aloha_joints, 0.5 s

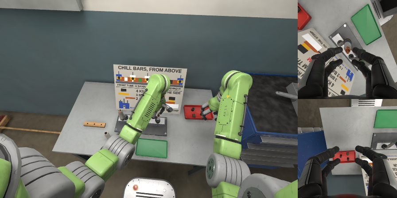R joints 12 -23 82 54 119 149 16, 464 -281 1041, 0 0 -100, -1 100 0, 39, tips 18 -27 146, 18 28 146, -18 28 147, -18 -27 146. L joints -26 7 34 72 119 149 108, 488 -3 981, 0 0 -100, -80 60 0, 23, tips 18 20 147, 18 -20 146, -18 -20 146, -18 20 146. Torso joints 830. Base. Head 5 55. Camera 105 5 1666, 57 5 -82, 9 -100 0
[-0.458, 0.119, 0.600, 1.257, 2.072, 2.601, 1.884, 0.19, 0.018, 0.020, 0.147, 0.018, -0.020, 0.146, -0.018, -0.020, 0.146, -0.018, 0.020, 0.146, 0.215, -0.408, 1.439, 0.946, 2.072, 2.607, 0.280, 0.31, 0.018, -0.027, 0.146, 0.018, 0.028, 0.146, -0.018, 0.028, 0.147, -0.018, -0.027, 0.146, 0.830, 0.000, 0.000, 0.000, 0.086, 0.959]

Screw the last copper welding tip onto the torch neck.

[-0.458, 0.125, 0.546, 1.328, 2.018, 2.666, 2.223, 0.19, 0.018, 0.020, 0.147, 0.018, -0.019, 0.146, -0.018, -0.020, 0.146, -0.018, 0.020, 0.146, 0.215, -0.408, 1.439, 0.946, 2.072, 2.607, 0.280, 0.31, 0.018, -0.026, 0.146, 0.018, 0.028, 0.146, -0.018, 0.028, 0.147, -0.018, -0.028, 0.146, 0.830, 0.000, 0.000, 0.000, 0.087, 0.959]
